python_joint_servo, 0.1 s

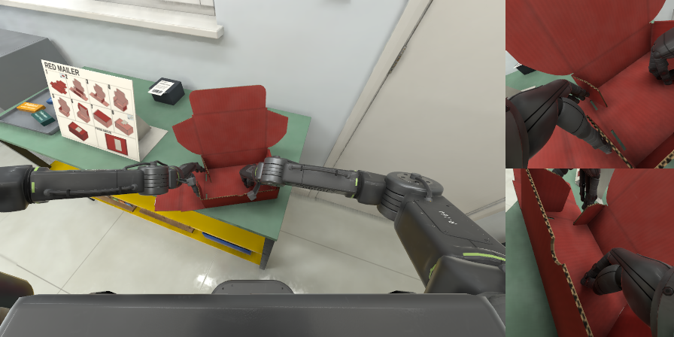R joints 55 28 -87 101 33 -53 41, 472 16 774, 0 0 -100, 74 67 0, 0, tips 12 42 102, 18 38 104, 6 41 104, -11 42 102, -23 44 92. L joints 80 59 -118 118 22 -40 102, 468 181 806, 0 -29 -96, -100 -1 0, 81, tips 13 10 103, 17 -88 105, 3 -89 105, -11 -90 102, -23 -85 87. Torso joints 703. Base. Head 0 54. Camera 125 1 1363, 58 0 -81, 0 -100 0
right.servo_j([0.966, 0.487, -1.518, 1.757, 0.585, -0.918, 0.721])
right.gripper.move(0.000)
right.move_thumb(0.012, 0.042, 0.102)
right.move_index(0.018, 0.038, 0.104)
right.move_middle(0.006, 0.041, 0.104)
right.move_ring(-0.011, 0.042, 0.102)
right.move_little(-0.023, 0.044, 0.092)
left.servo_j([1.404, 1.038, -2.051, 2.065, 0.381, -0.703, 1.773])
left.gripper.move(0.081)
left.move_thumb(0.013, 0.010, 0.103)
left.move_index(0.017, -0.088, 0.105)
left.move_middle(0.003, -0.089, 0.105)
left.move_ring(-0.011, -0.090, 0.102)
left.move_little(-0.023, -0.085, 0.087)
torso.move(0.703)
base.move(0.000, 0.000, 0.000)
head.move(-0.001, 0.949)

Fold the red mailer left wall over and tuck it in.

right.servo_j([0.961, 0.487, -1.522, 1.750, 0.586, -0.912, 0.719])
right.move_thumb(0.017, 0.068, 0.084)
right.move_index(0.016, 0.022, 0.095)
right.move_middle(0.004, 0.032, 0.099)
right.move_ring(-0.011, 0.043, 0.102)
right.move_little(-0.023, 0.045, 0.092)
left.servo_j([1.411, 0.972, -2.054, 2.062, 0.377, -0.746, 1.820])
left.move_thumb(0.013, 0.010, 0.104)
left.move_index(0.018, -0.090, 0.104)
left.move_middle(0.003, -0.090, 0.106)
left.move_little(-0.024, -0.088, 0.086)
torso.move(0.701)
head.move(-0.003, 0.948)
